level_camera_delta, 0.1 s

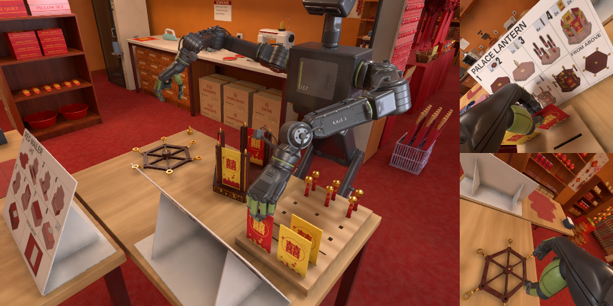R -237 382 1108, 0 100 -1, -96 0 -28, 52, tips 15 13 124, 24 81 126, 6 80 125, -10 40 66, -21 39 59. L 75 510 569, 0 100 0, 70 0 71, 0, tips 16 -39 124, 22 -53 125, 4 -54 125, -10 -40 66, -22 -39 60. Base. Camera 626, 0 50 87, 100 0 0

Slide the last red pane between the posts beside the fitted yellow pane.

R500500500t500500500m500500500r500500500l500500500 L500497500t500481492i498512495m500505497r500500499l500500500 B500500500
